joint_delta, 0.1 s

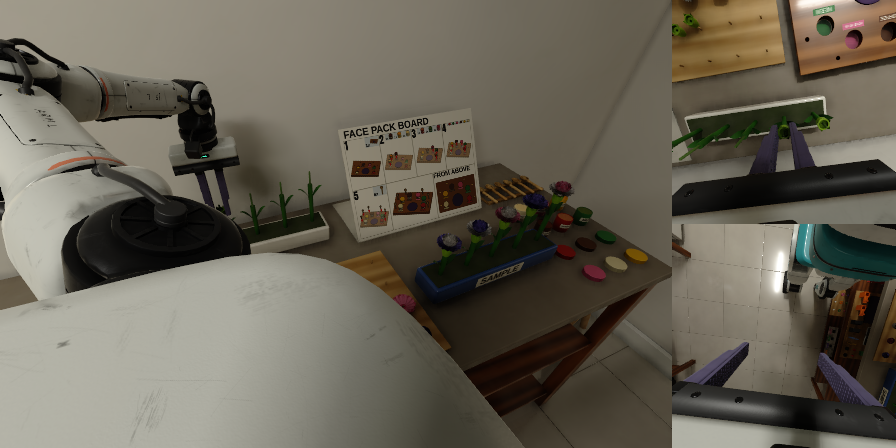R joints 99 42 -62 119 -65 115 -95, 332 -169 372, 0 0 -100, 0 100 0, 128. L joints 70 122 -96 73 -72 71 -143, 71 753 145, 0 0 -100, -100 0 0, 21. Torso joints 403. Base. Head 69 39. Camera 101 80 603, 28 72 -63, 93 -36 0

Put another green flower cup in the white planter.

L499499500499499503501515 B500500500
